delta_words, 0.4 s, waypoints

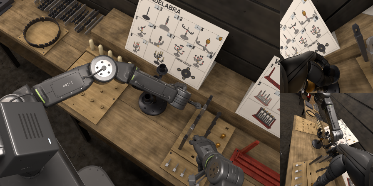R 191 866 218, 0 100 0, -18 0 98, 81, tips 13 -10 103, 18 89 104, 3 89 105, -11 90 102, -24 88 86. L 183 1037 519, 0 100 0, -21 0 -98, 26, tips 12 -19 105, 20 -57 106, 5 -58 105, -8 -34 55, -18 -33 50. Base. Camera 1190, 1 89 46, 100 -1 0

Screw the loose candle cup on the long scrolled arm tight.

R left 1 away 1 L left 2 down 1 cw 33 tipleft 1 close 19t503470488i498514495m500514494r500500498l500500498 B500500500
